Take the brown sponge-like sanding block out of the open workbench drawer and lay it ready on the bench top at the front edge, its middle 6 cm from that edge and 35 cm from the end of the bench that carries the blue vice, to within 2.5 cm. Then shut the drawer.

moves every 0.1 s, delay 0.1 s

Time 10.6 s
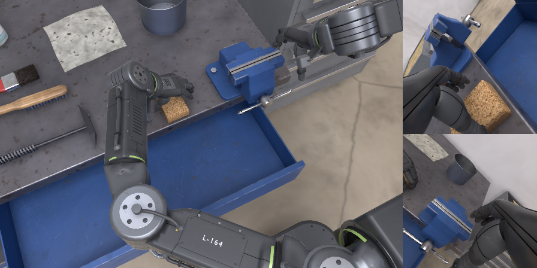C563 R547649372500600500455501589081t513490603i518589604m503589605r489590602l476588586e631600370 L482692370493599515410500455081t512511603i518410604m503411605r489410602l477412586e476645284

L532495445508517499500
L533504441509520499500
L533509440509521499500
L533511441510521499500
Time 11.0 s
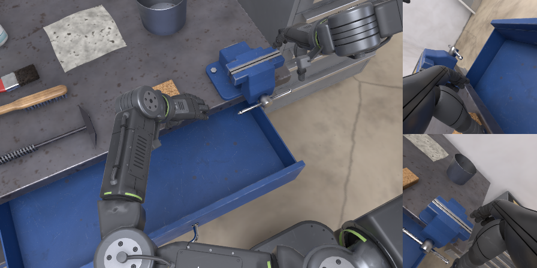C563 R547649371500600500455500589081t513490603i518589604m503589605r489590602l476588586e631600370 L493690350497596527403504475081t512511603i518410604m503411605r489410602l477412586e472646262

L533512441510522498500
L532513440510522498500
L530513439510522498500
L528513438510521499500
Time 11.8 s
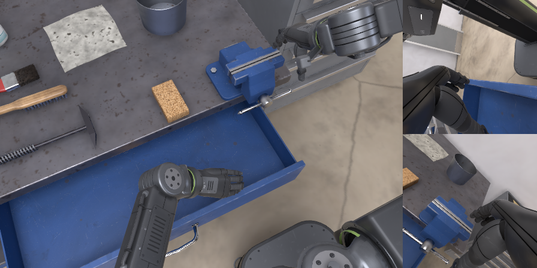C563 R547649371500600500455500589081t513490603i518589604m503589605r489590602l476588586e631600370 L511699314514588545402505521081t512511603i518410604m503411605r489410602l477412586e477644232

L524518440510521498500
L522523444509520498500
L518533454507516499500
L515545467
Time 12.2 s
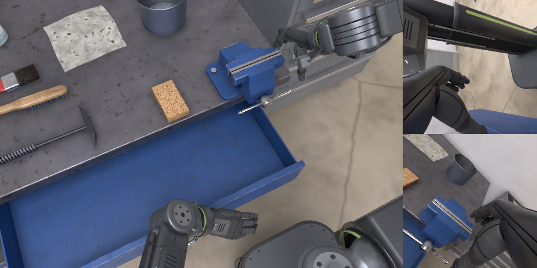C563 R547649371500600500455500589081t513490603i518589604m503589605r489590602l476588586e631600370 L519705295526582550410502543081t512511603i518410604m503411605r489410602l477412586e484641219

L509551482501505500500
L503550495
L498541505
L494529512
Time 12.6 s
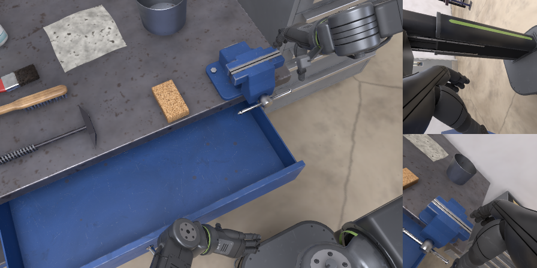C563 R547649372500600500455500589081t513490603i518589604m503589605r489590602l476588586e631600370 L521721290530581551413502549081t512511603i518410604m503411605r489410602l477412586e483642220

L494518512
hold
L499503504
hold
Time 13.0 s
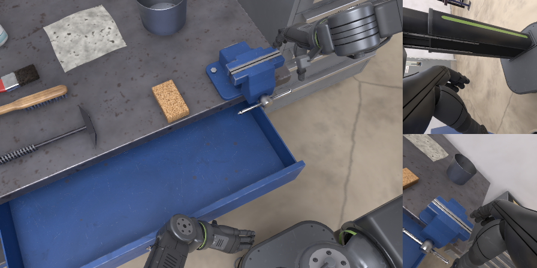C563 R547649372500600500455500589081t513490603i518589604m503589605r489590602l476588586e631600370 L519727294530581550413502549081t512511603i518410604m503411605r489410602l477412586e479646227

L501499500
hold
L501499501
L498499505
L495499511
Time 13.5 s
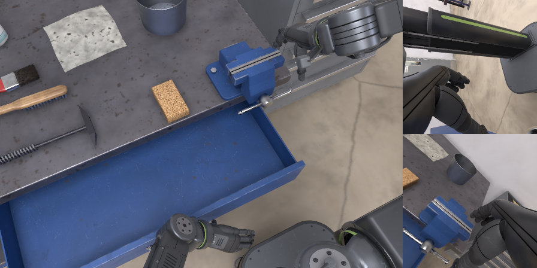C563 R547649372500600500455500589081t513490603i518589604m503589605r489590602l476588586e631600370 L519727294530581550413502549081t512511603i518410604m503411605r489410602l477412586e479646228

L493500518502498501500
L491501525505495502500
L487503536508492505500
L483504547511489506500t495509497
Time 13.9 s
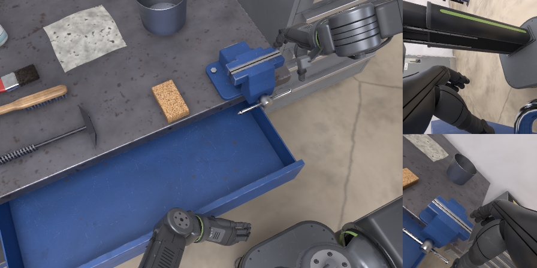C563 R547649371500600500455500589081t513490603i518589604m503589605r489590602l476588586e631600370 L516727301526580554411498545078t518501606i518410604m503411605r489410602l477412586e478647231

L478506558513487507500t493512496
L475507564514485508500t492515495
L474507567515485508500t491516495
L475506567515484509500t491516494e493511534
